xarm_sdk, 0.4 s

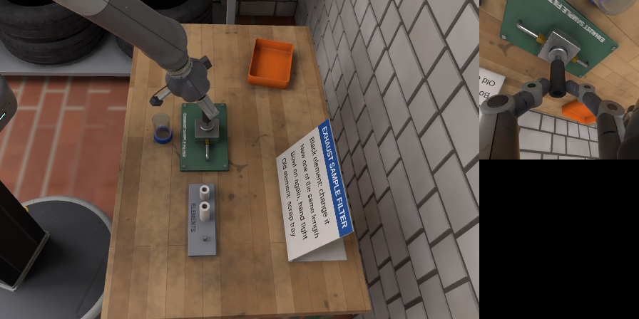R 529 366 1003, 23 28 -93, -77 63 0, 19, tips 0 -24 176, 30 120 161, 0 17 178, -30 119 162. Camera 765 -289 1824, -10 53 -84, 95 29 7
arm.set_servo_cartesian([528.9, 365.8, 1002.6, -179.9, 21.0, -129.3])
arm.set_gripper_position(103)
arm.move_thumb(0.0, -24.4, 175.8)
arm.move_index(30.3, 119.7, 161.3)
arm.move_middle(0.0, 17.4, 177.8)
arm.move_ring(-30.3, 119.4, 161.6)

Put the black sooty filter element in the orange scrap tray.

arm.set_servo_cartesian([543.4, 406.6, 1044.5, -180.9, 21.6, -129.7])
arm.set_gripper_position(20)
arm.move_thumb(0.0, -12.3, 171.6)
arm.move_index(30.3, 107.6, 170.0)
arm.move_middle(0.0, 0.9, 170.9)
arm.move_ring(-30.3, 107.2, 170.3)
